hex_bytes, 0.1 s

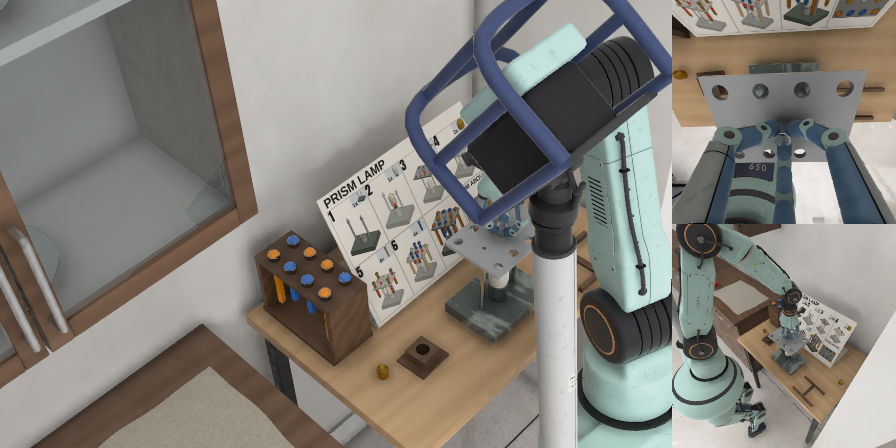R 209 1243 1247, 0 100 -2, 98 0 19, 13, tips 0 -15 146, 11 6 146, -14 8 146. Base. Camera 2231, -6 70 72, 100 9 0

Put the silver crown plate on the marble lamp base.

8017FE82A800800800ED07F37F480C800800800800800800800800800
